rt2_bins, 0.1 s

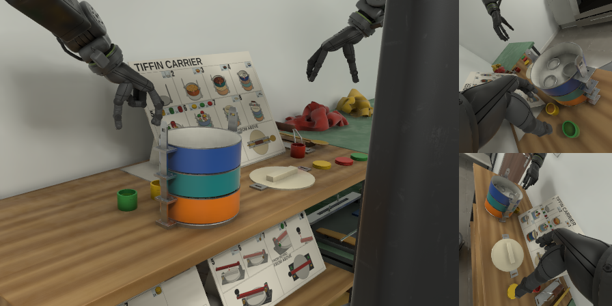R 516 -155 243, 0 0 -100, 28 96 0, 81, tips 13 -10 103, 18 89 104, 3 89 105, -11 90 102, -24 88 86. L 427 293 177, 0 0 -100, -29 96 0, 63, tips 13 -2 104, 20 -78 105, 5 -76 105, -9 -34 56, -18 -32 50. Base. Camera -537 379 414, 92 -26 -29, -26 -96 3

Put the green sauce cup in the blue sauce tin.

0 128 128 128 128 128 128 0 128 128 128 128 128 128 128 128 128 128 128 128 128 128 128 128 130 120 128 128 122 86 128 128 128 128 128 128 128 128 128 128 128 128 129 128 127 128 128 128
